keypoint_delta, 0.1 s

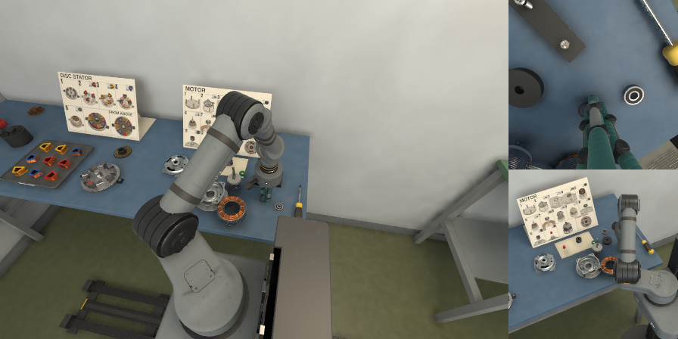R 52 804 533, 0 100 0, 98 0 -20, 5. Base. Camera 815, 0 76 65, 100 0 0

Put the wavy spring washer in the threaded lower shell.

R497487500505500499495500501
